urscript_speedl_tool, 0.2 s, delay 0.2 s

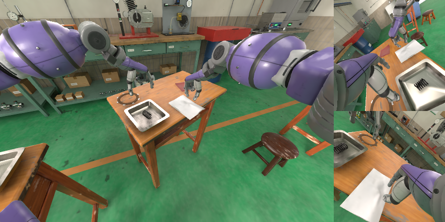R 117 301 447, 2 100 -3, -64 3 77, 15, tips 15 25 124, 15 68 126, 6 43 74, -10 40 66. L -108 246 420, 1 100 1, -77 1 -64, 55, tips 15 0 124, 21 -96 125, 6 -44 74, -10 -41 66. Head 25 42. Camera 1098, 0 66 75, 100 0 0

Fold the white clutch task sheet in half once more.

speedl(in_tool([0.004, 0.018, 0.055, 0.09, -0.01, 0.07]), a=5) # right
rq_move(214) # right
set_thumb([0.000, 0.000, 0.000]) # right
set_index([0.000, 0.000, 0.000]) # right
set_middle([0.000, 0.000, 0.000]) # right
set_ring([0.000, 0.000, 0.000]) # right
speedl(in_tool([0.000, 0.000, 0.000, 0.00, 0.00, 0.00]), a=5) # left
rq_move(109) # left
set_thumb([0.000, 0.000, 0.000]) # left
set_index([0.000, 0.000, 0.000]) # left
set_middle([0.000, 0.000, 0.000]) # left
set_ring([0.000, 0.000, 0.000]) # left
set_head([0.00, 0.00])
